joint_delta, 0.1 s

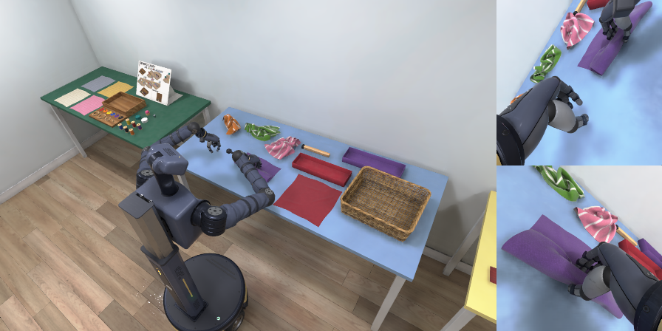R joints 68 13 -72 85 30 -86 70, 628 0 22, 5 0 -100, 99 -9 5, 28, tips 15 20 125, 21 62 127, 4 62 127, -13 61 122, -27 63 109. L joints 65 53 -52 100 73 -78 9, 571 249 102, -7 4 -100, -85 51 8, 10, tips 15 -29 124, 15 -65 125, 6 -43 74, -10 -40 66, -21 -39 59. Torso joints 582. Base. Camera -409 -896 1336, 54 49 -69, 59 -80 -10

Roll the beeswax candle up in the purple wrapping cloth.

R500500500500500500500485t500505499i500497499m500492499r500494500l500495500 L500500500500500500500501t500500500i500500500m500500500r500500500l500500500 B500500500
